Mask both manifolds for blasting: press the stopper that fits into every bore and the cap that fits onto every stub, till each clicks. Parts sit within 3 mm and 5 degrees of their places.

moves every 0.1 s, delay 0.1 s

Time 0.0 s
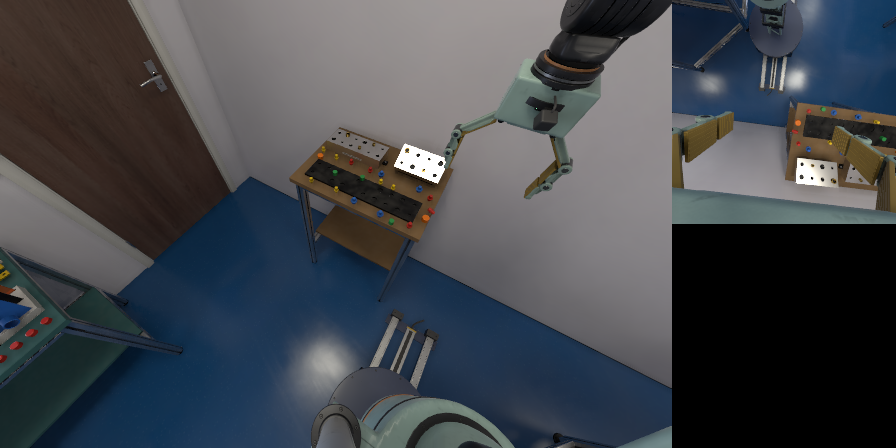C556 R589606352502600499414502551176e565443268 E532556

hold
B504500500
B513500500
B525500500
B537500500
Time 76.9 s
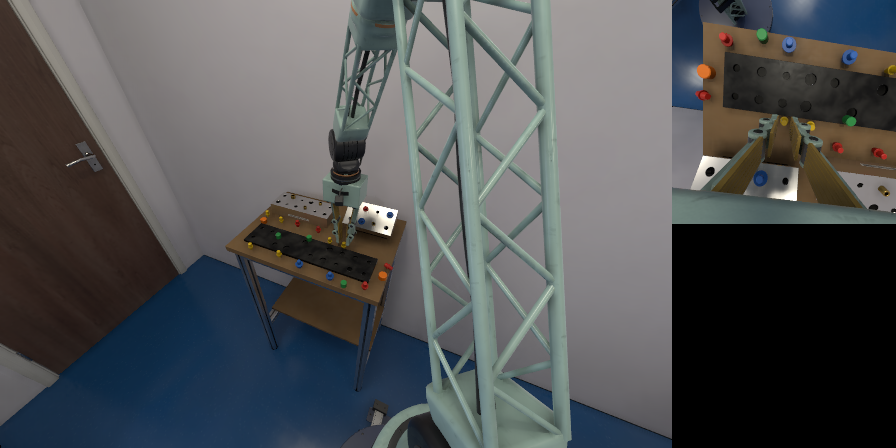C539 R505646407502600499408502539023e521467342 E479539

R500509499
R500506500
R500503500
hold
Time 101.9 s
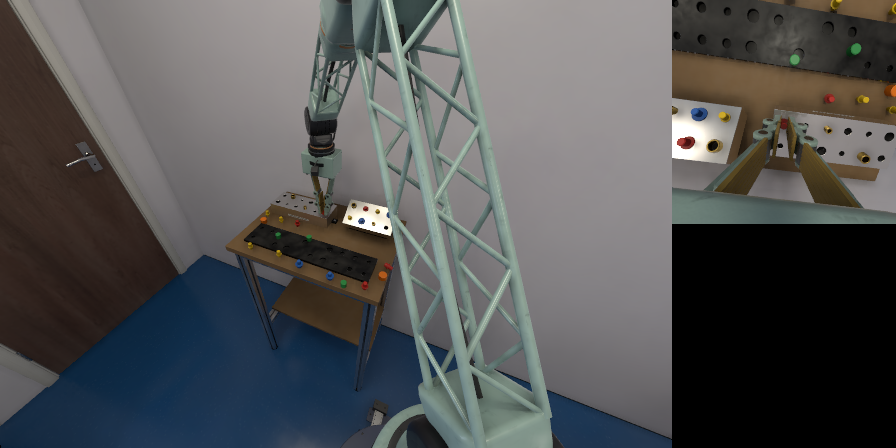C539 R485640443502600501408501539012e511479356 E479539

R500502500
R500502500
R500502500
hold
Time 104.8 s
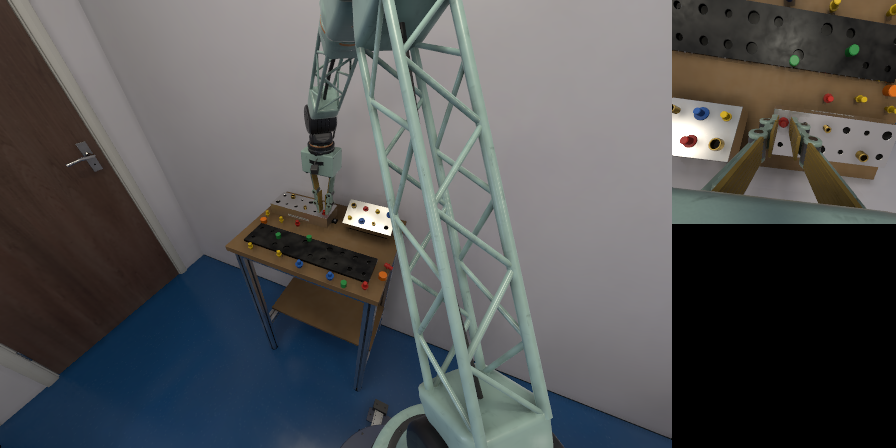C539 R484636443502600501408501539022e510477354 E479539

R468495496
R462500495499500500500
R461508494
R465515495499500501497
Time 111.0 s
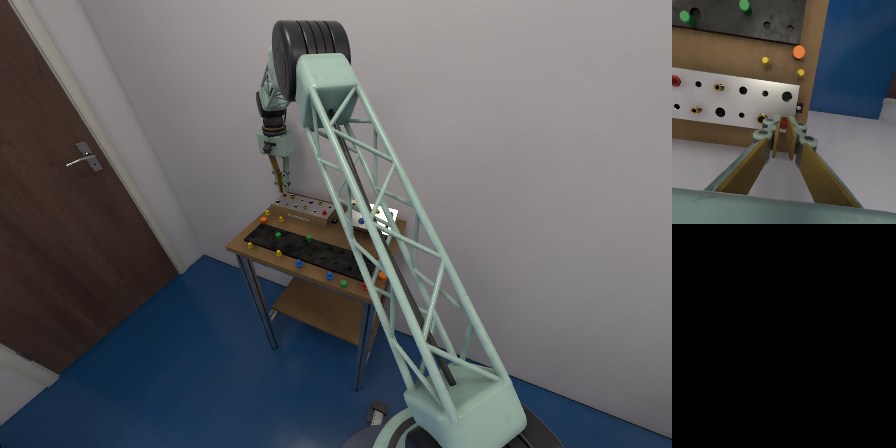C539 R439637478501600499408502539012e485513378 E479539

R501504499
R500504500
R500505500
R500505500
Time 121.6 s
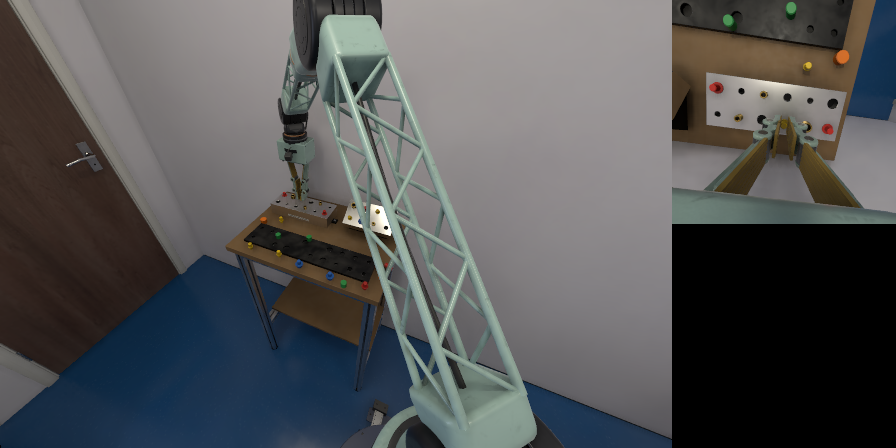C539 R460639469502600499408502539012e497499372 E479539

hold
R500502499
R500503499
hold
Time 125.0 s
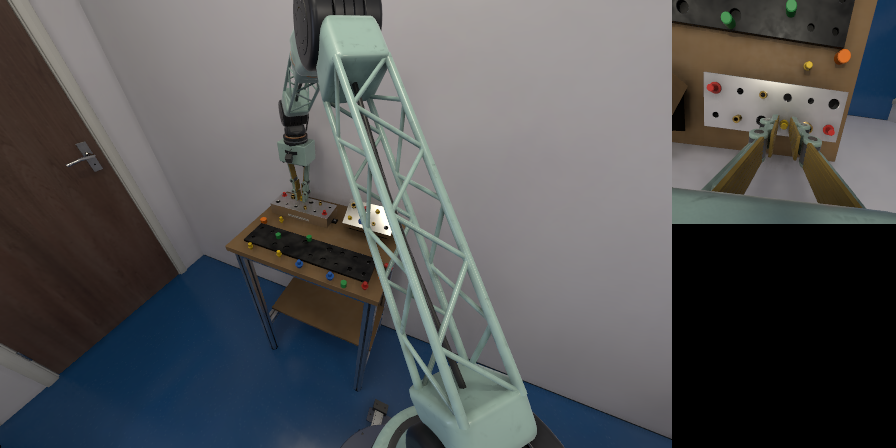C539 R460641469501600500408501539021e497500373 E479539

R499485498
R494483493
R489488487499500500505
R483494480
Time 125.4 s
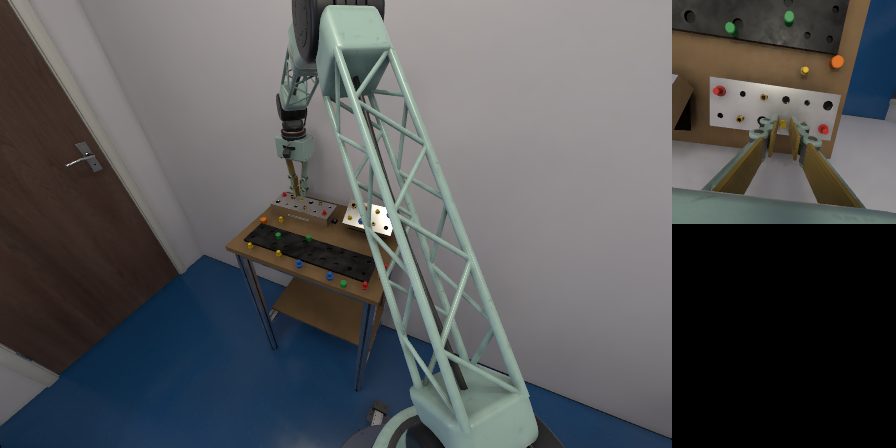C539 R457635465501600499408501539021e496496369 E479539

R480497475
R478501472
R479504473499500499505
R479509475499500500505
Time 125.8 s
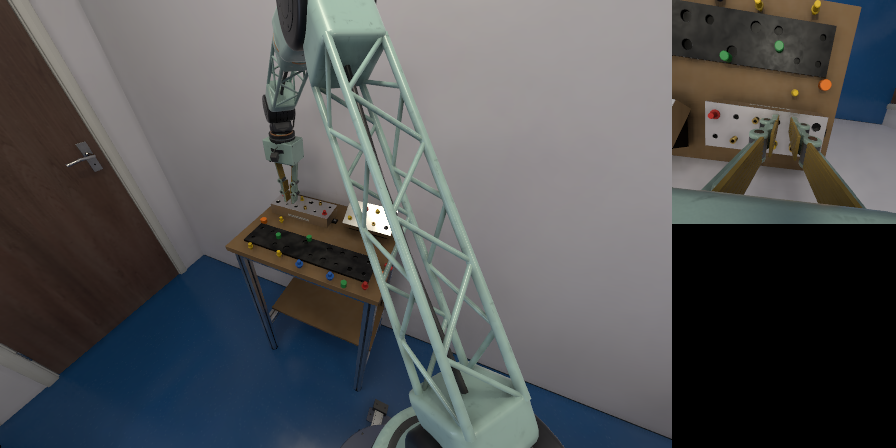C539 R448635454502600500408502539021e491491362 E479539

R480515476499500500505
R484516481
R488515486499500500497
R494512493
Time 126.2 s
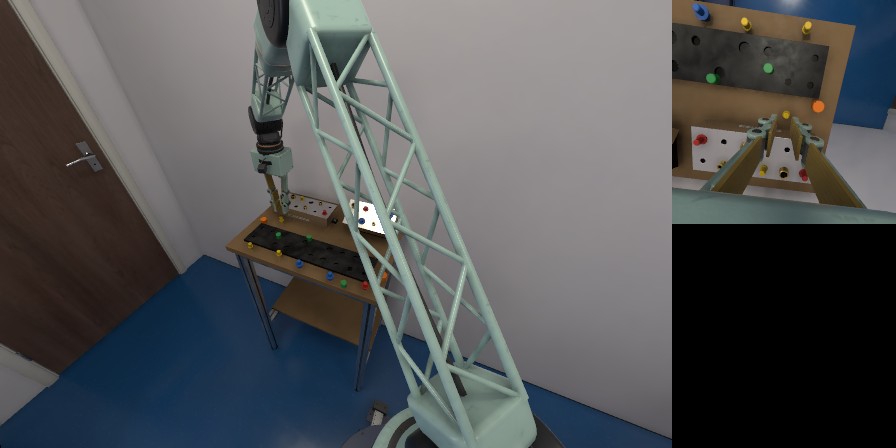C539 R441641445502600500408502540023e486491359 E479539

R497510497
R500506500
R500502500
hold
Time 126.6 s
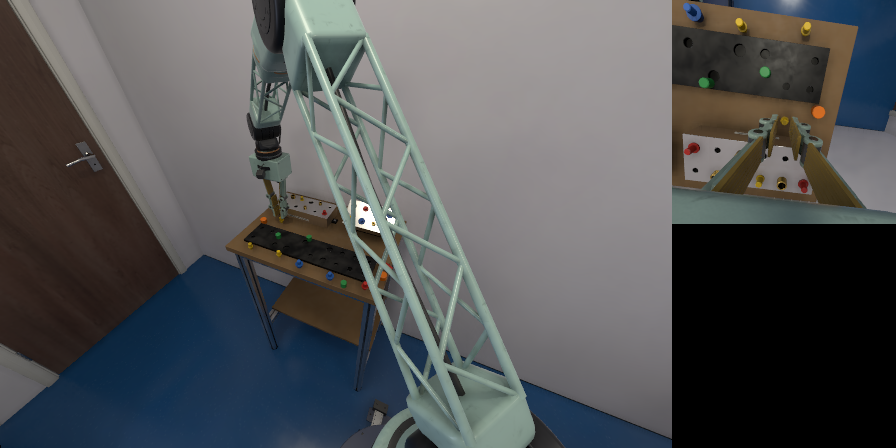C539 R440644444502600499408502539023e485492360 E479539

hold
R500503500
R500507500500499501500
R500509501
R500508500
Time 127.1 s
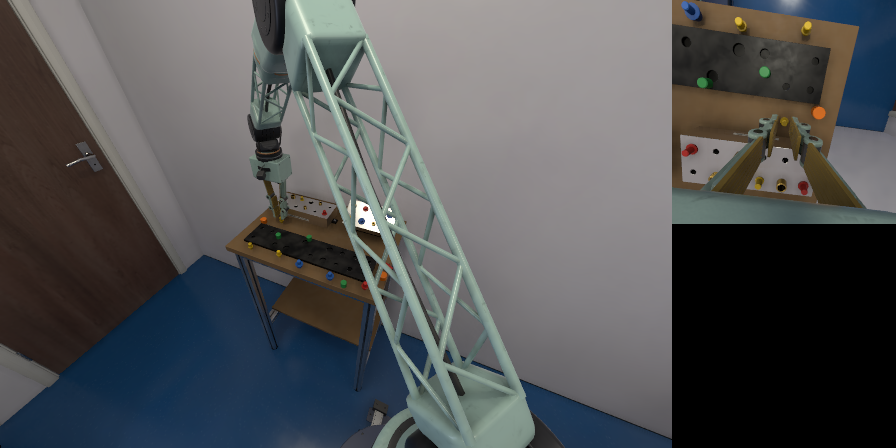C539 R440646444501600499408502539023e485493361 E479539

R499507499
R500505499
R500503500
R500502501
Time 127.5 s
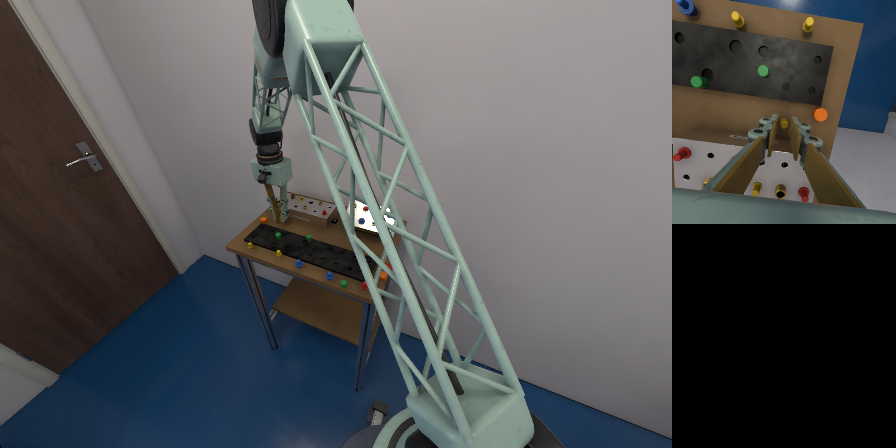C539 R440649444501600499408502539023e485494362 E479539

R500501500500500500487
hold
R500500500
hold
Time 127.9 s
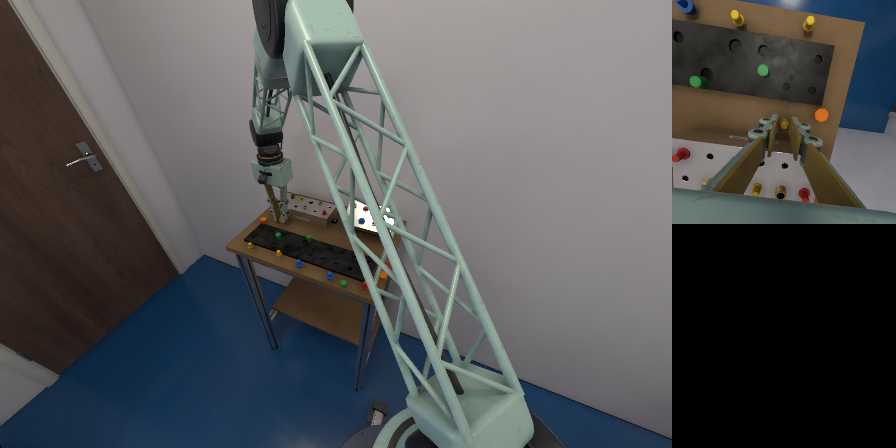C539 R440649444501600499408502539014e485494362 E479539

hold
hold
R500493500
R500485500
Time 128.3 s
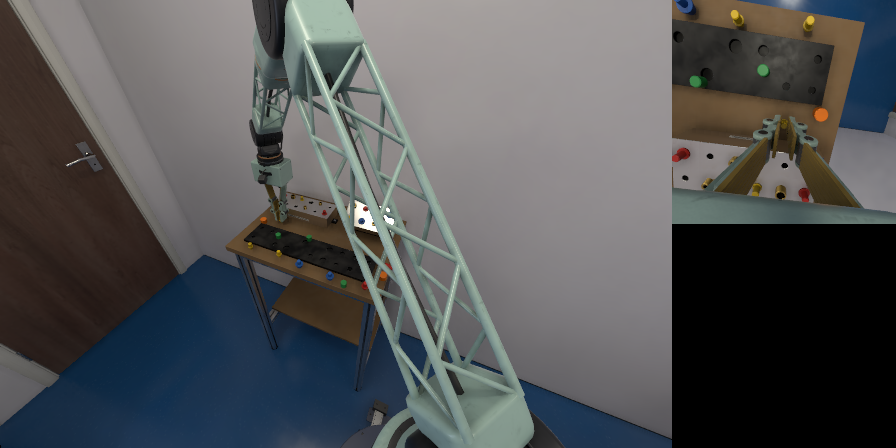C539 R440648444501600499408502539012e485494362 E479539

R501476503
R501472508
R502469513
R504472517499501500500
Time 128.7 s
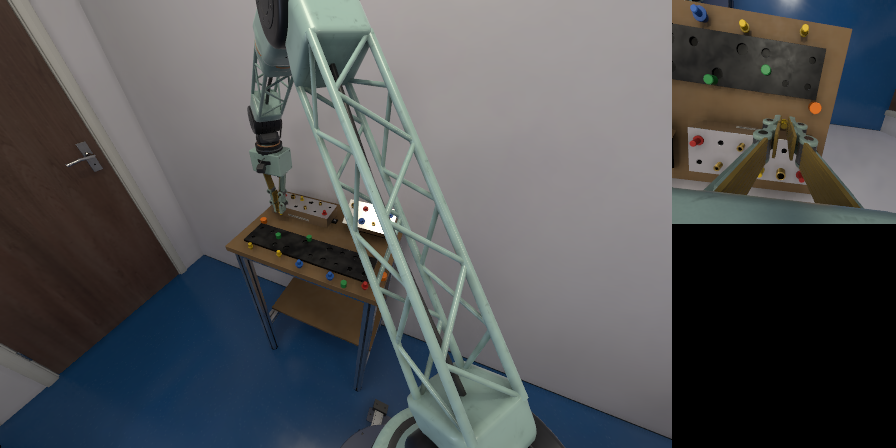C539 R440636448501600499408501539012e487490359 E479539

R507482524
R509494529
R507504526
R504508519
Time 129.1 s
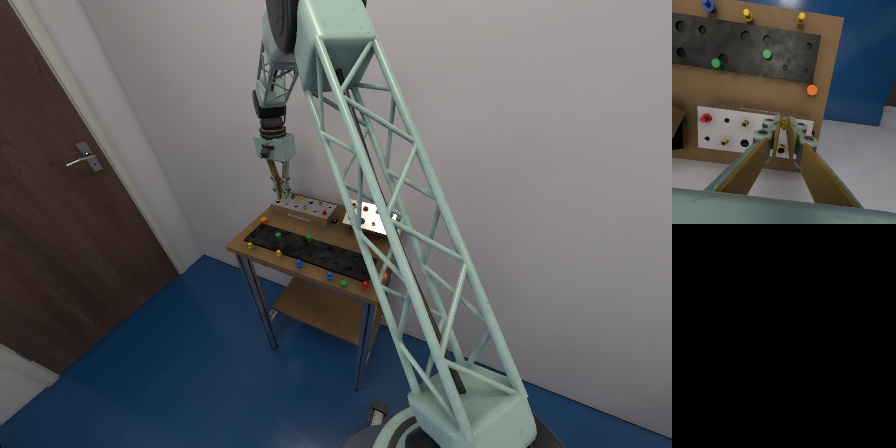C539 R443632458501600498408502539012e489495365 E479539

R502510510
R502510503
R501506500
hold
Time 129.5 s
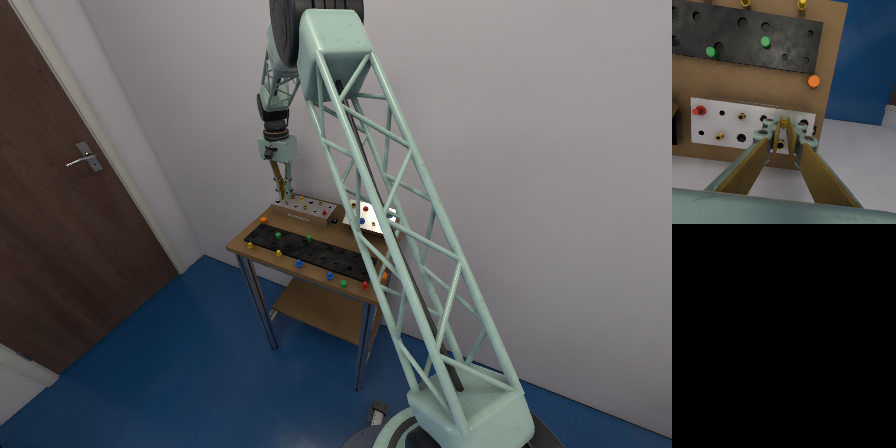C539 R444635461501600498408502539012e489498368 E479539

R500500500
hold
hold
R500501501
R501503501501500499500
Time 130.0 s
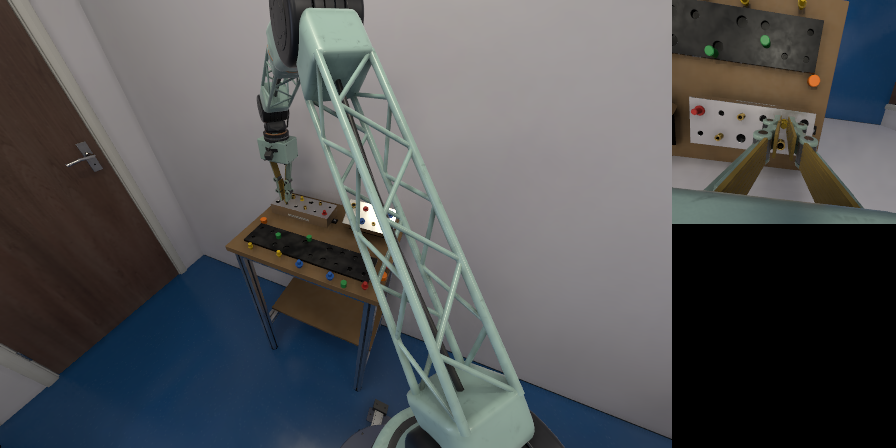C539 R444635461501600498408502539012e489498368 E479539

R501505500
R500504499
R500504500
R500505500
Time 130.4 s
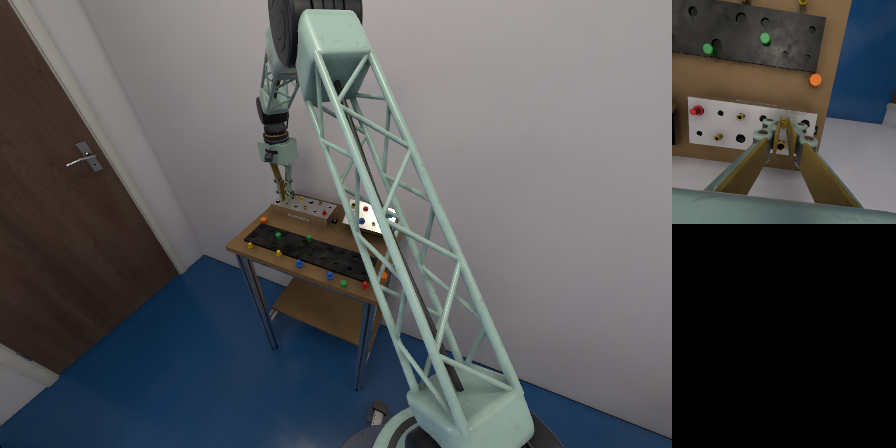C539 R444637461502600499408502539012e488498368 E479539

R500505500
R501505501
R501503501
R500502500
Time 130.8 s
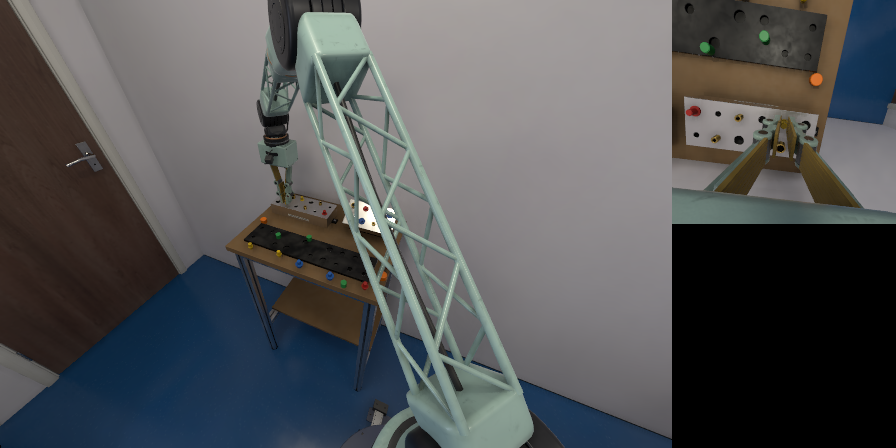C539 R444639461502600499408502539012e488499368 E479539

R500502500
R501503500
R501503500
R501503500
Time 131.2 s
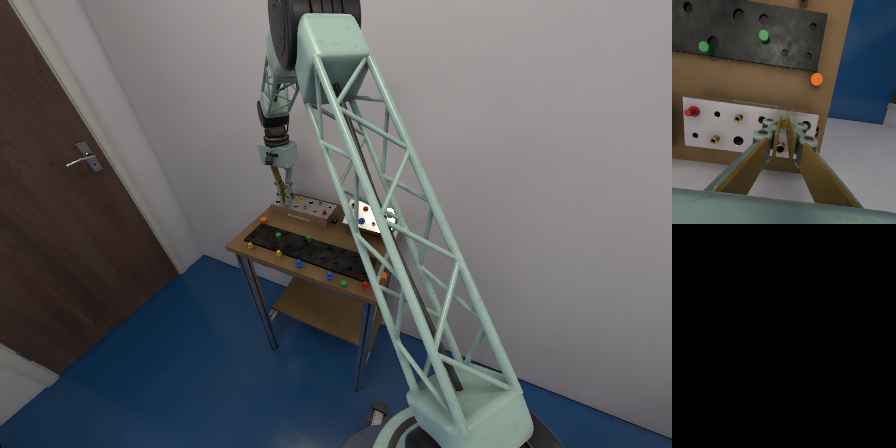C539 R444640461502600499408502539012e488499368 E479539

R501503500
R501504500
R501505500
R500500500
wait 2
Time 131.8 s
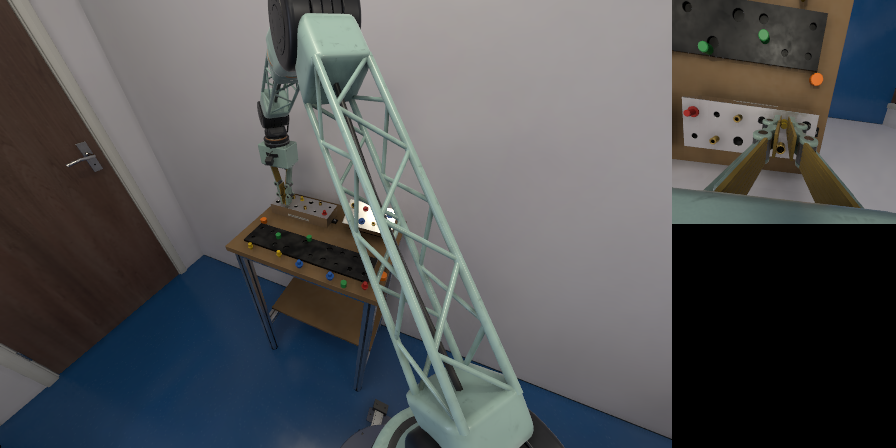C539 R444640461502600499408502539012e488499368 E479539

hold
hold
hold
R501499500
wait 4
R500499500500500500510
hold
hold
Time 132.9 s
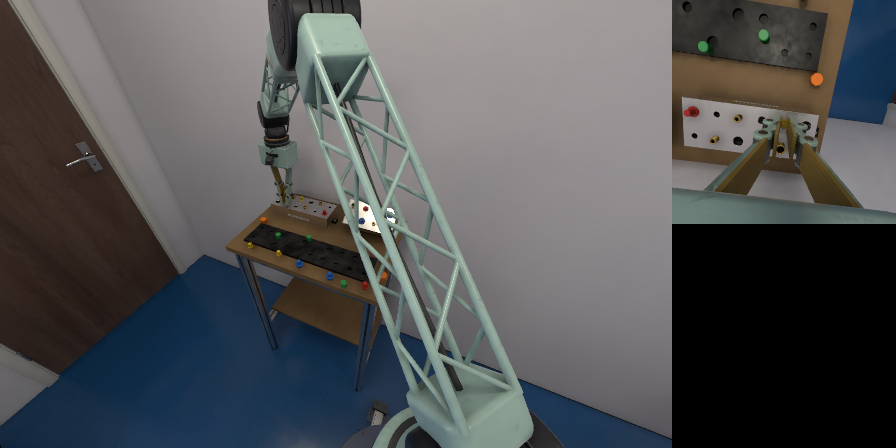C539 R444640461502600499408502539013e488499368 E479539

hold
hold
R500500500
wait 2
R500493499
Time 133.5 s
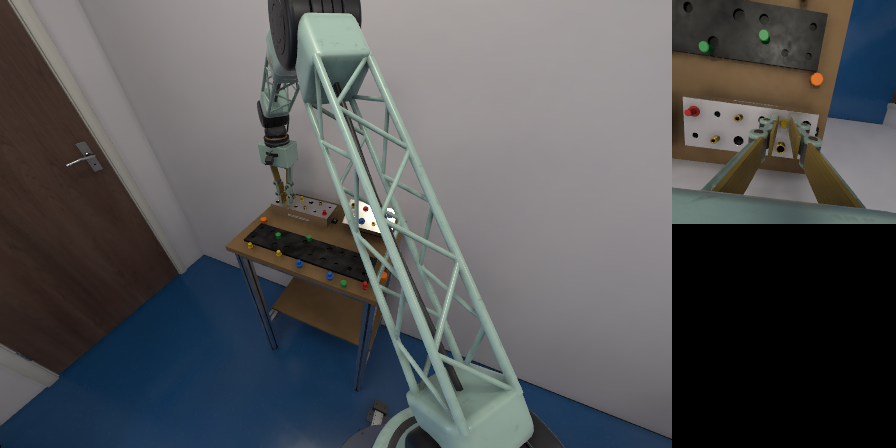C539 R444640461502600499408502539022e488499368 E479539

R499486498
R495484491
R490491483
R487497473
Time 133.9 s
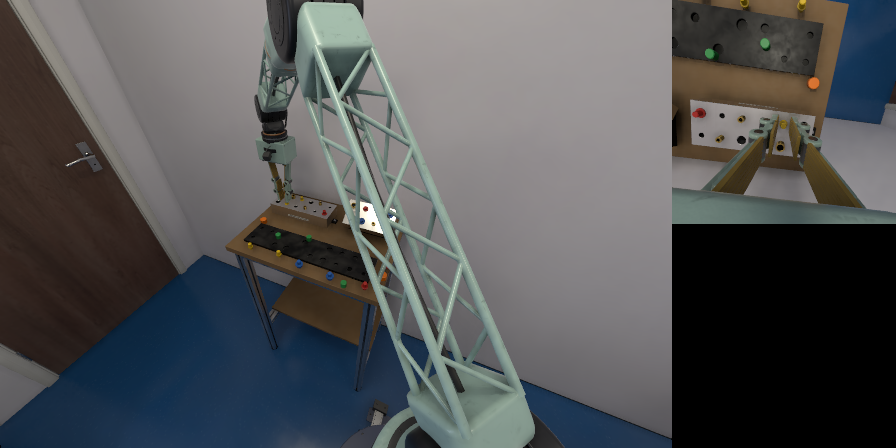C539 R442634457502600499408502539022e488495364 E479539

R485501467
R484504465
R483504465499500500500
R484504465
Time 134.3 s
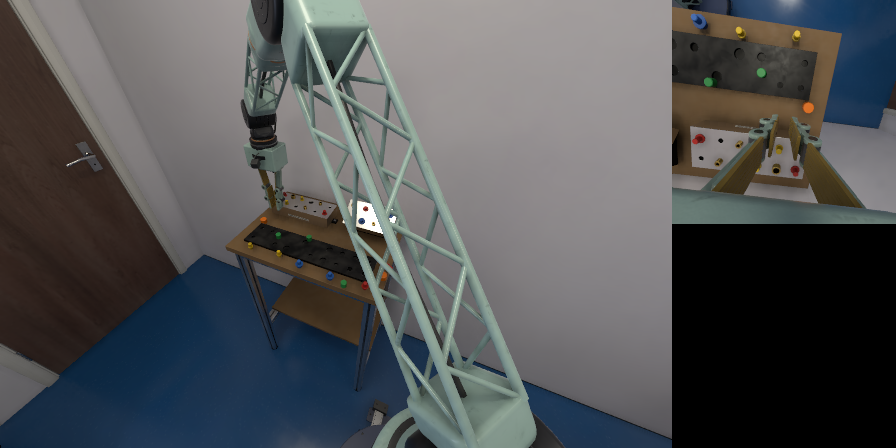C539 R435636442502600500408502540022e484488355 E479539

R484504465
R484504465
R484505465
R485505466
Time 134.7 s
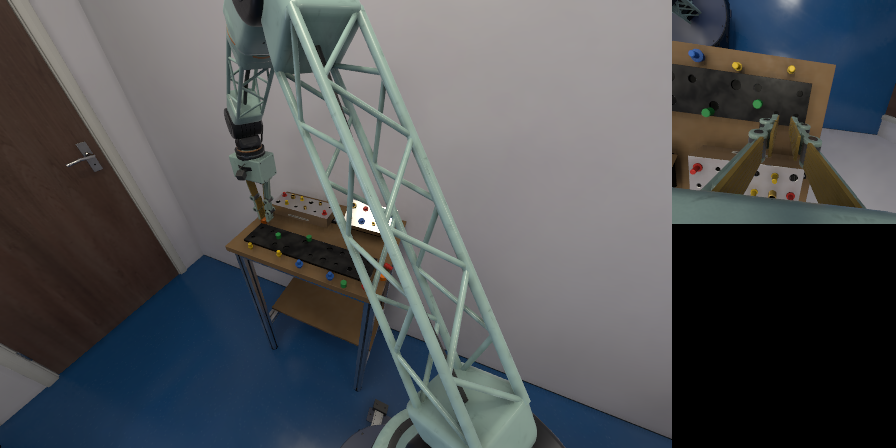C539 R428638426502600500408502540022e481484347 E479539

R485505466
R485505466
R485504467498500500505
R487505472
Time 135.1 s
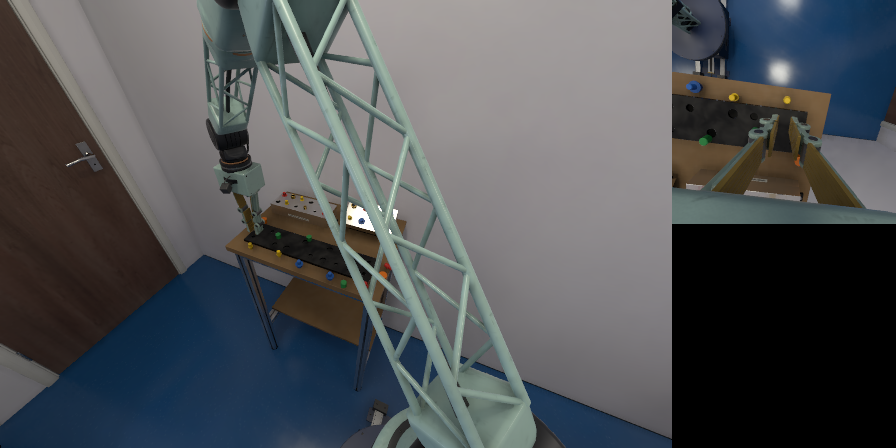C539 R422640411502600500408502540022e476480340 E479539

R490508480
R495509489499500501496
R498510495
R500506499
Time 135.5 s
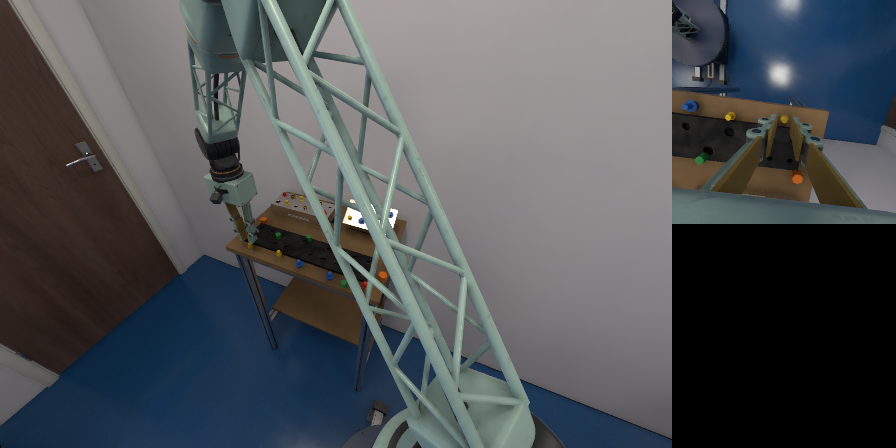C539 R419644405502600500408502540026e474480338 E479539

R500502500
hold
hold
hold
hold
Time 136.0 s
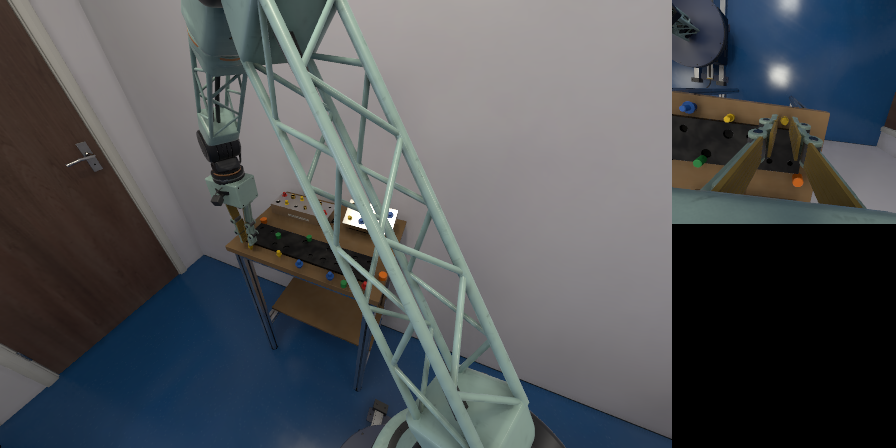C539 R419644405501600499408502540023e474481338 E479539

R499504501
R499508501
R499510501
R500509500
R500507500
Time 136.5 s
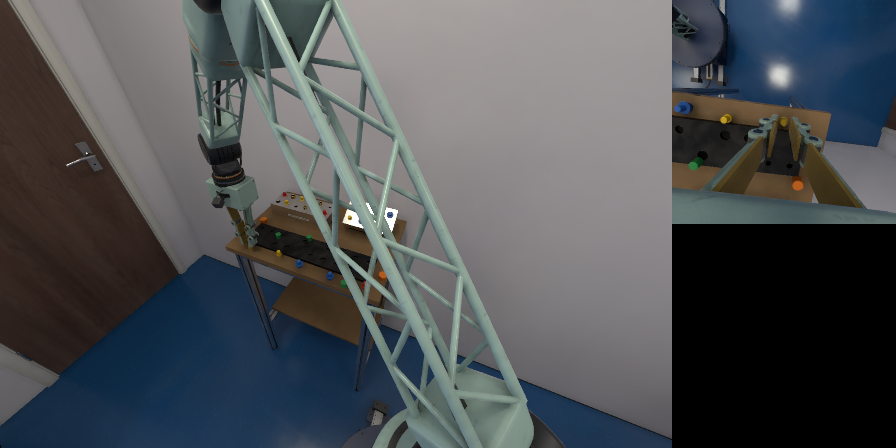C539 R419647405501600499408502540023e472483340 E479539

R500505500
R500503500
R500502500
hold
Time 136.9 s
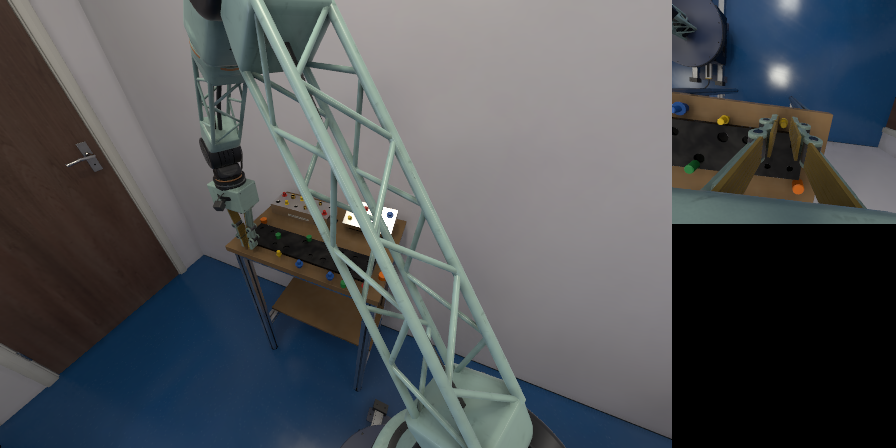C539 R419650405501600499408502540023e472484341 E479539

R500500500500500500487
hold
hold
hold
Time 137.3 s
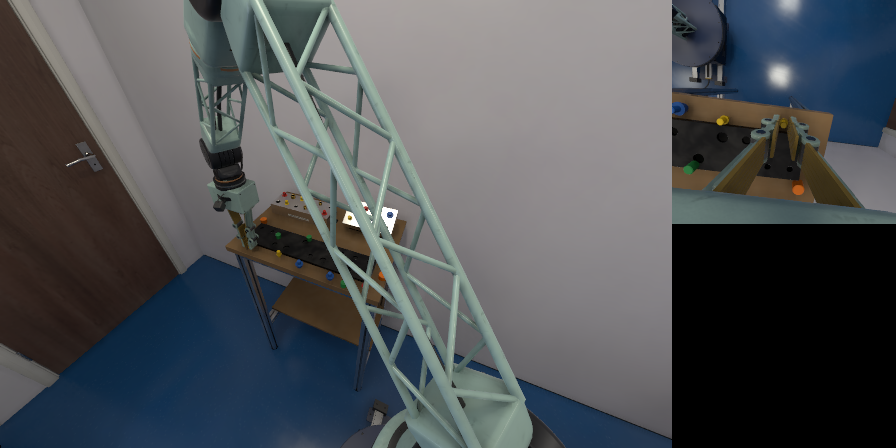C539 R419650405501600499408502540012e472484341 E479539

hold
hold
R500493500
R502485501
R509482506
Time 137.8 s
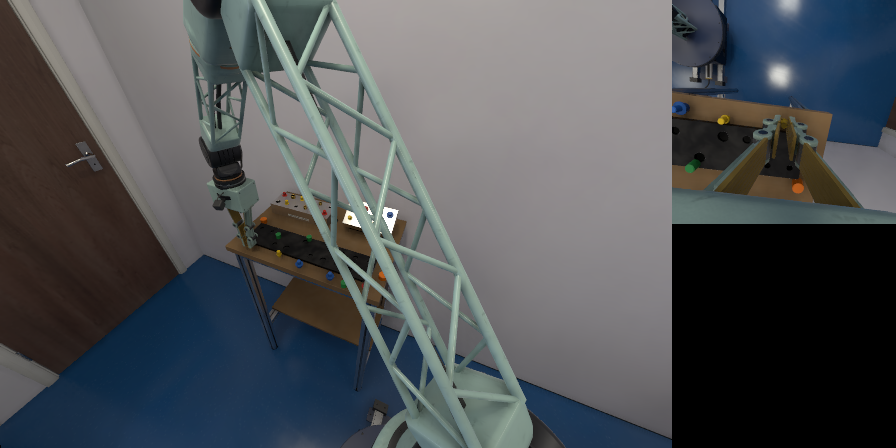C539 R419646406501600499408502540012e473482340 E479539

R517485513
R525489520
R531491524
R532493524
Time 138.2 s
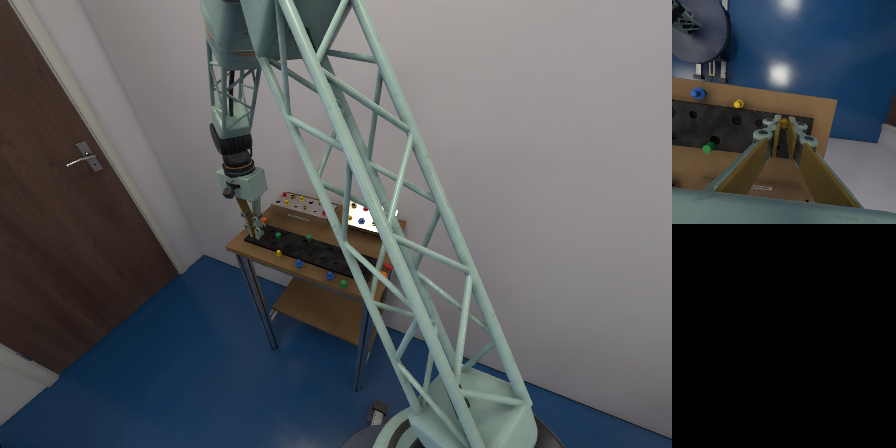C539 R429641414501600499408501540012e481480342 E479539

R531493524
R530494524
R530495524
R531494523
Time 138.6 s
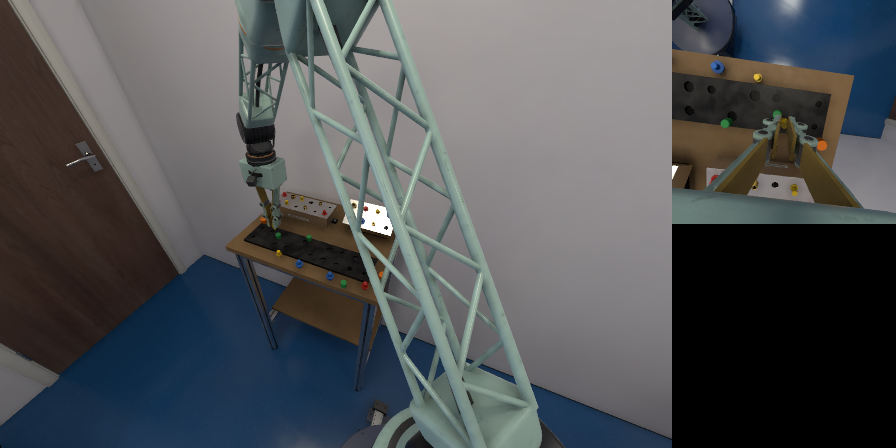C539 R443638424501600498408501539012e489479347 E479539

R532494524
R532494523
R532495522
R532495523
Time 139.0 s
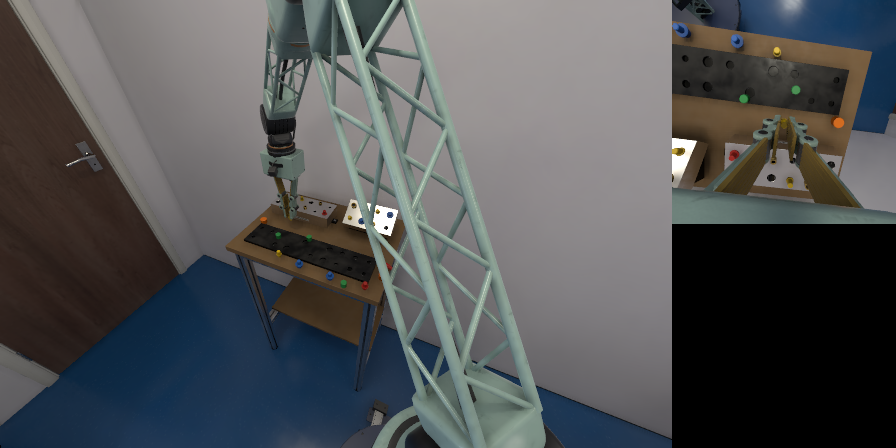C539 R457635435501600498408501539012e497479351 E479539

R533495524
R532494523
R530494521501499499500
R523498517
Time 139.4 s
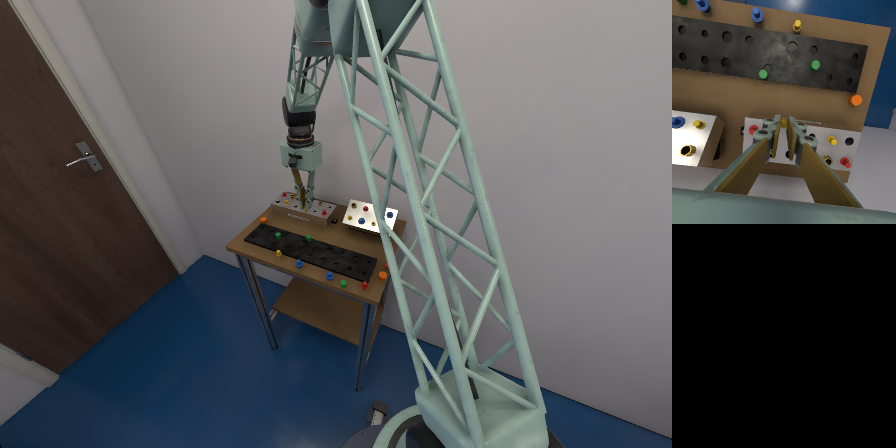C539 R471633445501600498408501539012e505481356 E479539

R516504512
R508508507
R503510502
R500507500
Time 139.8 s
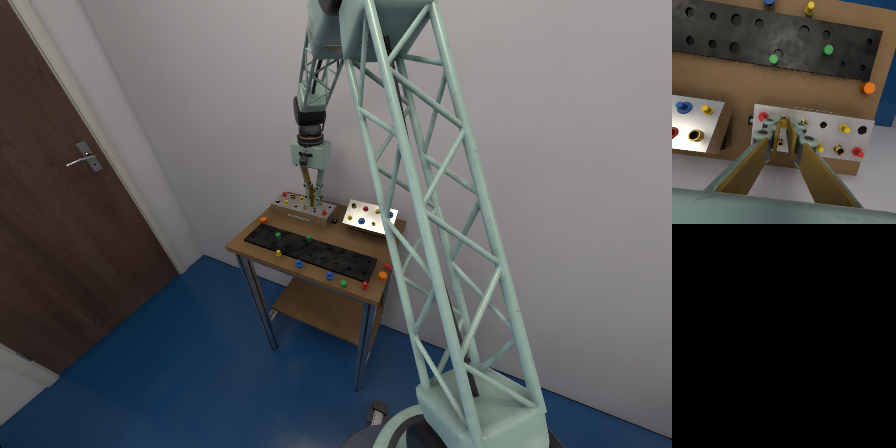C539 R475636448501600498408502539012e507483359 E479539

R500502500
hold
hold
hold
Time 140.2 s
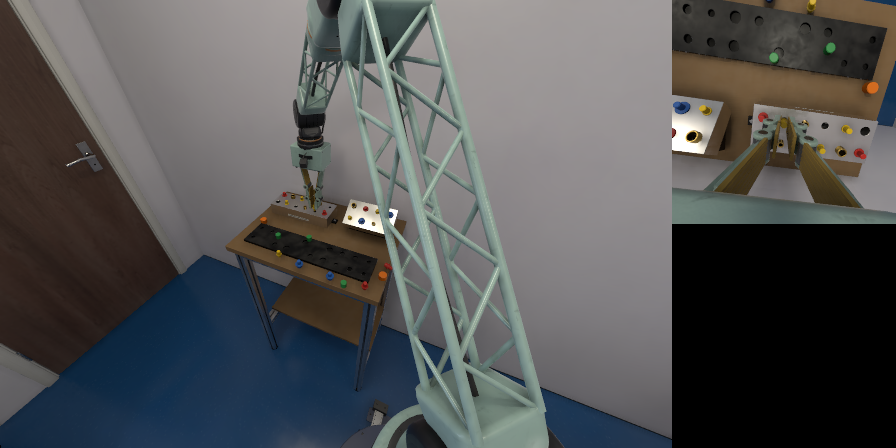C539 R475636448501600499408502539012e506483359 E479539

R500501500
R500502499
R499503499
R499503500
R500504500
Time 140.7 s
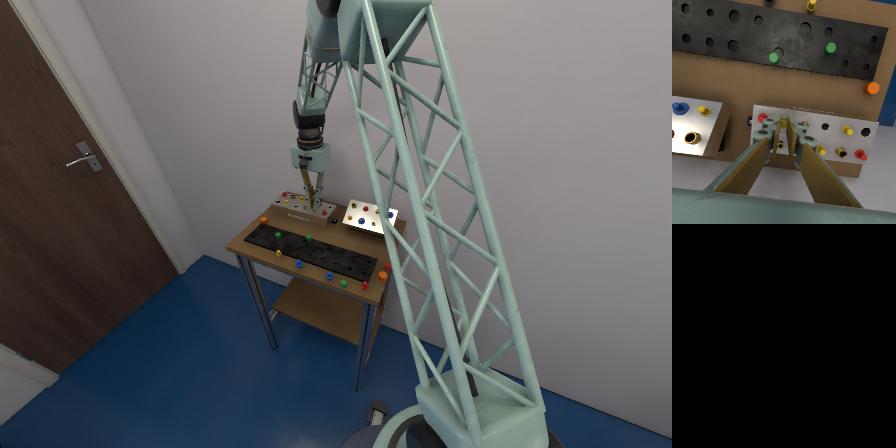C539 R475637448502600499408502539012e506483359 E479539

R501505499
R500505499
R499504500
R500503500
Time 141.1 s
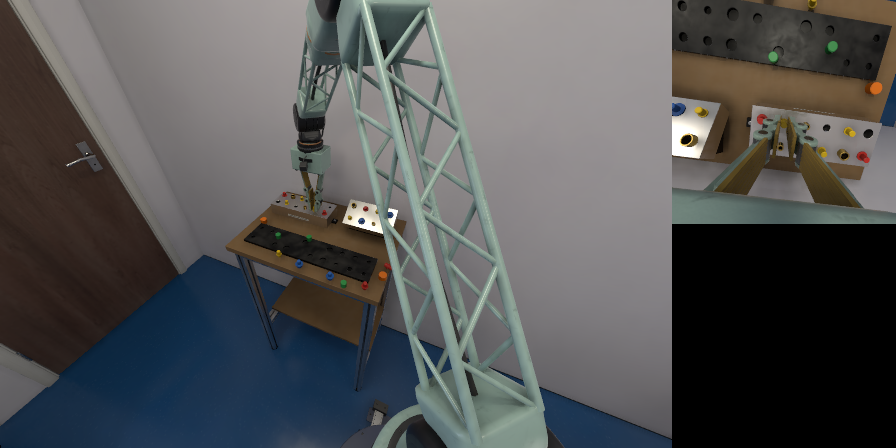C539 R475639448501600499408502539012e506484360 E479539

R500502500
R500502500
R500502500
R500502500
R500503500
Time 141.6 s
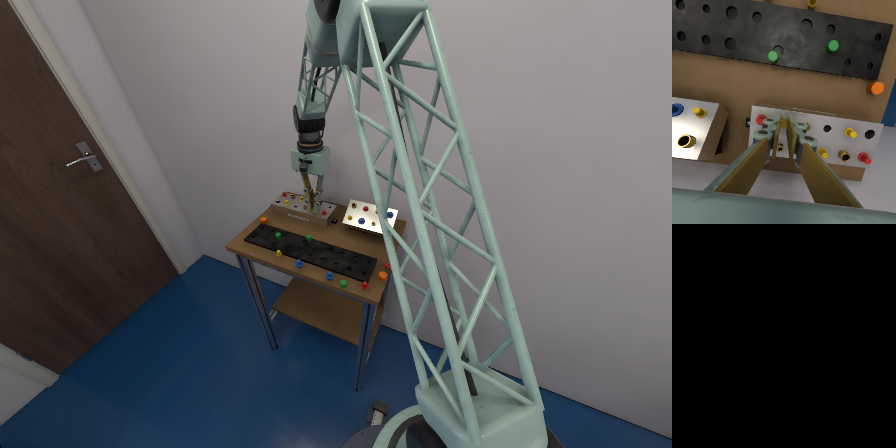C539 R475640448501600499408502539012e506484361 E479539

R500503499
R500504500
hold
R500500500
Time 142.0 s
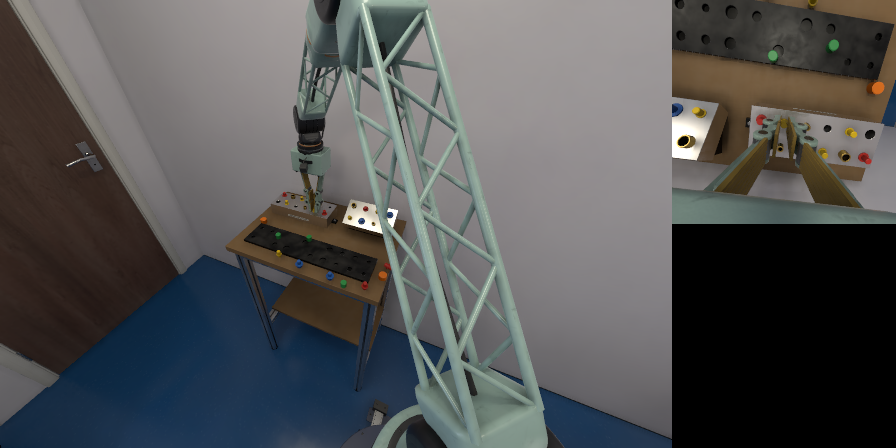C539 R475640448501600499408502539012e506484361 E479539

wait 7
R500499500
hold
hold
R500499499500500500510
hold
hold
R500499500
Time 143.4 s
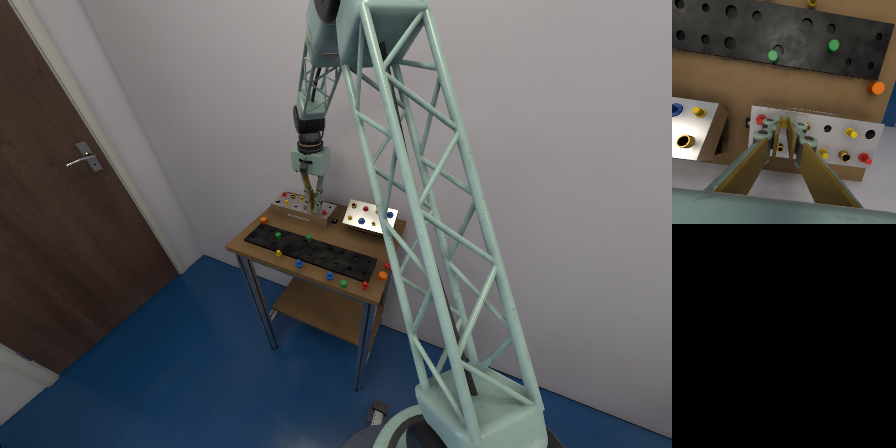C539 R475640448501600499408502539019e506484360 E479539

hold
hold
hold
hold
R500493500
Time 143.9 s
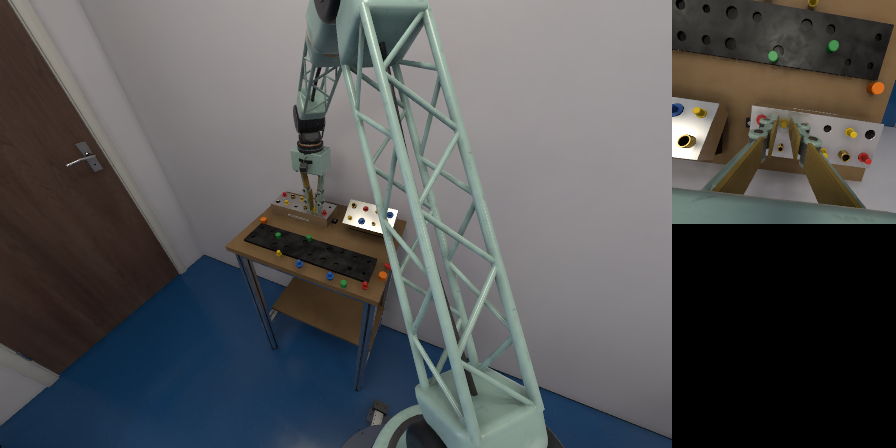C539 R475640448502600499408502539022e506484360 E479539

R499486499
R495484492
R491490484
R487498475
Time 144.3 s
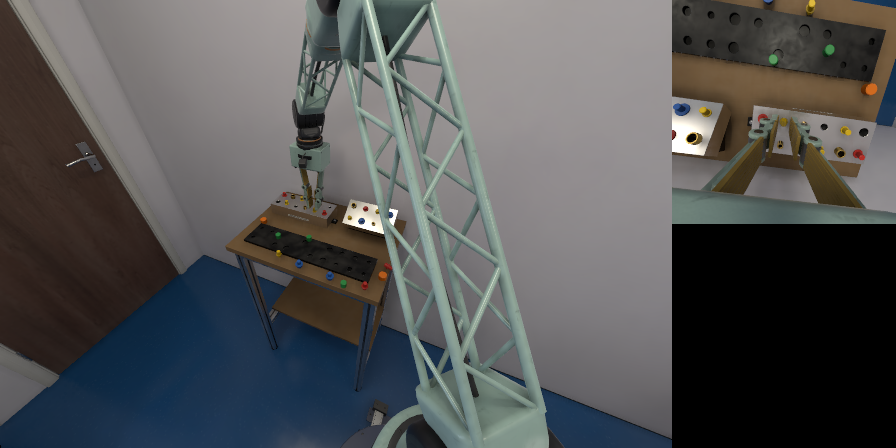C539 R474635446501600499408502539022e505480356 E479539

R484503470
R482505467
R481503467
R481503467499501500500
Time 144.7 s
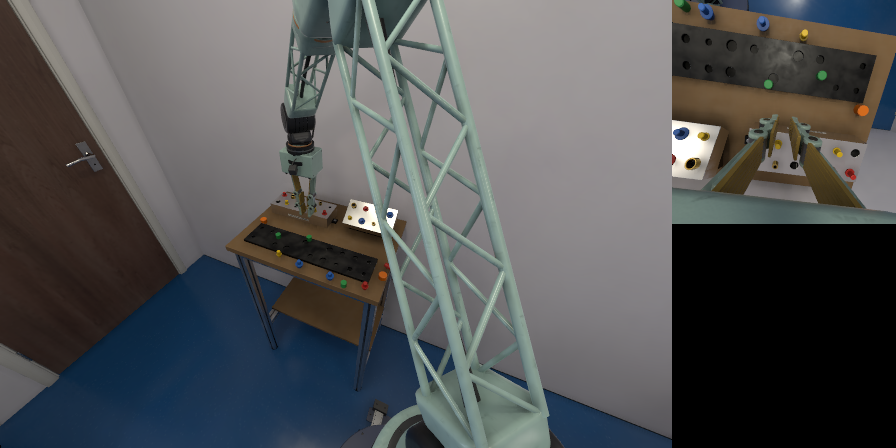C539 R467636432502600500408502539022e501475348 E479539

R481504468
R482503468
R482503468
R481504467
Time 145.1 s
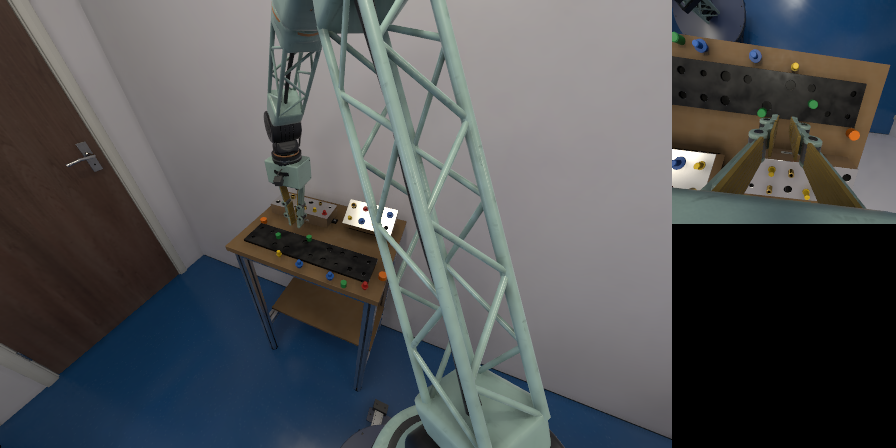C539 R458637418502600500408502540022e497472341 E479539

R482504467
R483504467
R483504468499500500505
R486505473
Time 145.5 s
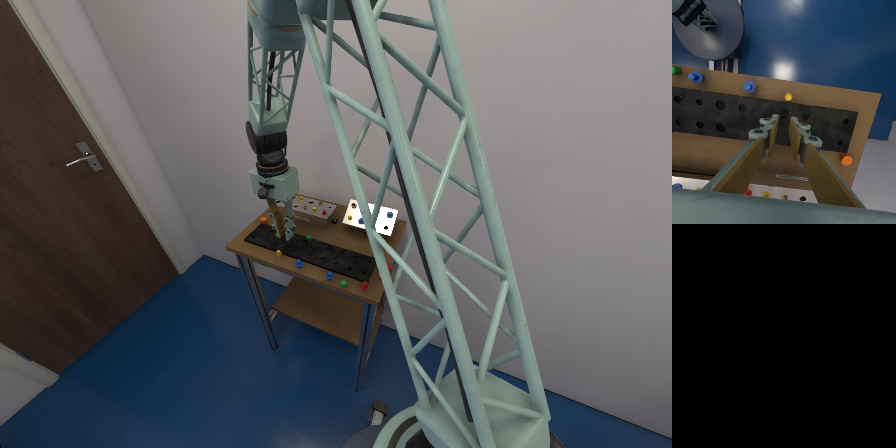C539 R451639403502600500408502540022e492469333 E479539

R489507481
R494509490498500501500
R498510496498500501497
R501507499
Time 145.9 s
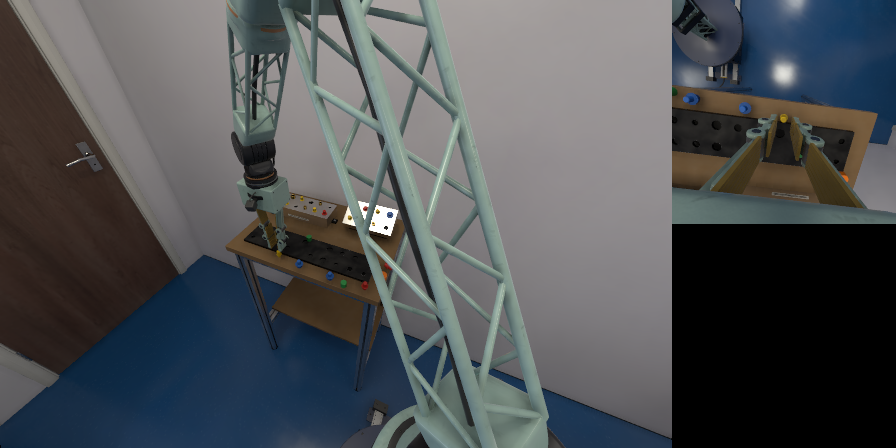C539 R447643396503600500408502540027e489470332 E479539

hold
hold
hold
hold
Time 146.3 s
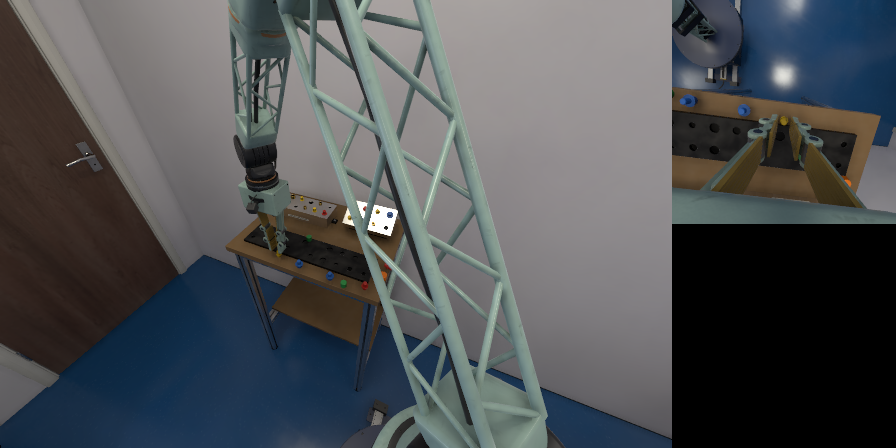C539 R447644396502600499408502540024e489470333 E479539

hold
R500504500
R500508501
R500510501
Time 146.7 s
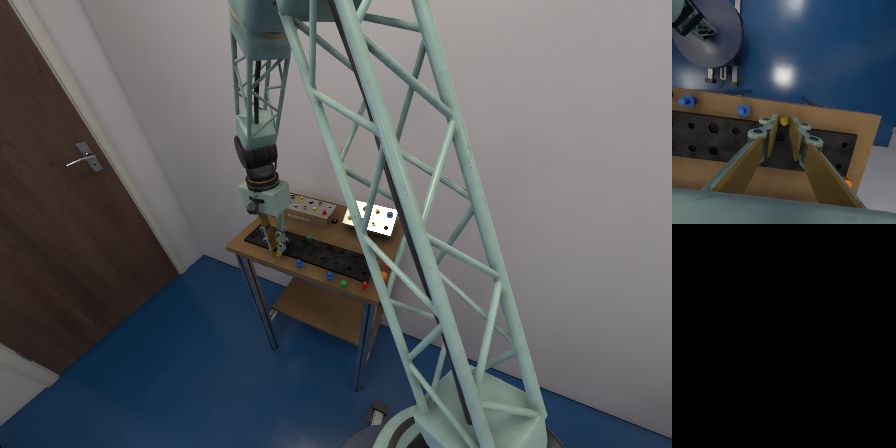C539 R447646396502600499408502540024e488471334 E479539

R500509500
R500507500
R500505500
R500503500
